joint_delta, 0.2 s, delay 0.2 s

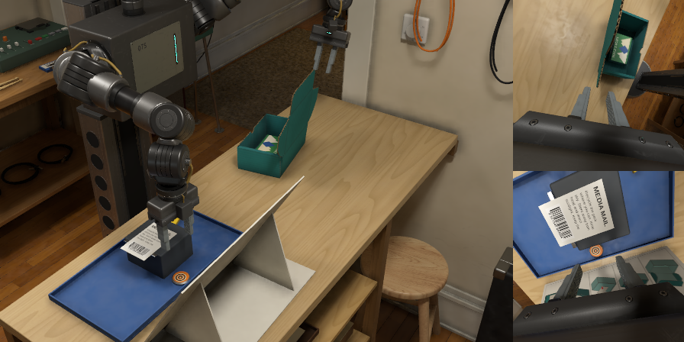R joints 119 35 -142 62 -70 36 -61, 611 -481 977, 0 0 -100, 10 99 0, 62. L joints 133 38 -127 92 -61 46 -110, 548 275 1087, -3 -35 -93, -98 -19 10, 30. Torso joints 673. Base. Camera 1380 -1246 1879, -48 67 -56, 82 57 -1

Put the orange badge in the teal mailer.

R431519554472503449465500 L498501500501501498501500 T502 B500500500
